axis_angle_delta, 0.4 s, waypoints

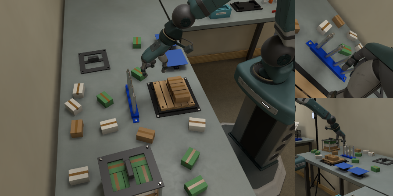R 481 -165 139, -12 -8 -99, 97 -23 -10, 35, tips 15 12 124, 15 80 126, 6 44 74. Base. Camera 826 483 769, -30 -62 -72, -90 44 -1

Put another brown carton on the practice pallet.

position: 11.8 1.1 2.4; rotation: 0.61 -0.75 -0.26 4.9; gripper: 3.4; thumb: 0.0 0.1 0.0; index: 0.0 0.1 0.0; middle: 0.0 0.0 0.1
base: 0.0 0.0 0.0
